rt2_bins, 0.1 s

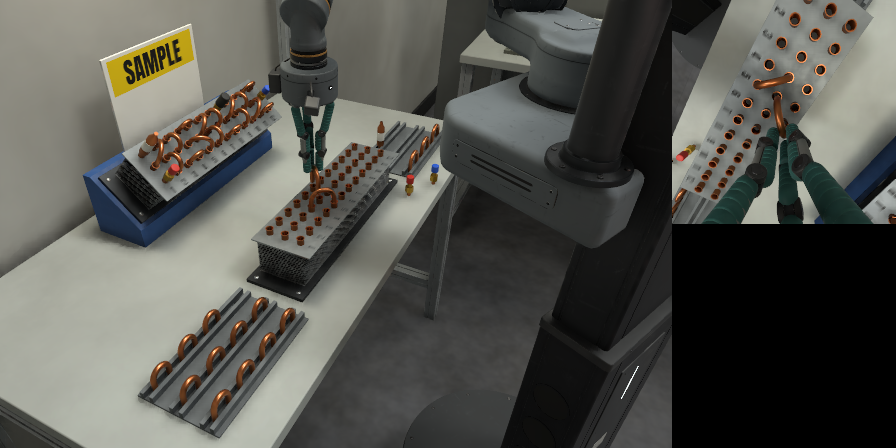R 453 176 153, 0 0 -100, -17 99 0, 12. Base. Camera -292 692 678, 64 -49 -60, -61 -79 0

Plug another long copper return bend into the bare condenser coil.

0 127 128 126 129 129 129 255 128 128 128
